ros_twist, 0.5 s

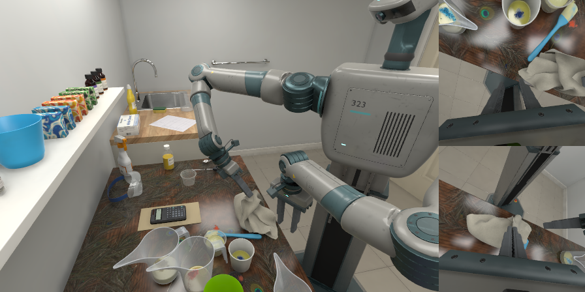R 199 -344 915, -25 54 -81, 55 76 34, 2. L 251 -166 895, -8 3 -100, -24 -97 -1, 42. Camera 862 -38 1508, -73 -50 -46, -56 83 0

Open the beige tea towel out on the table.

right_twist: {linear: {x: 0.000, y: 0.000, z: 0.000}, angular: {x: 0.00, y: 0.00, z: 0.00}}
right_gripper: {position: 0.002}
left_twist: {linear: {x: -0.009, y: -0.131, z: -0.079}, angular: {x: 0.01, y: 0.09, z: 0.56}}
left_gripper: {position: 0.014}
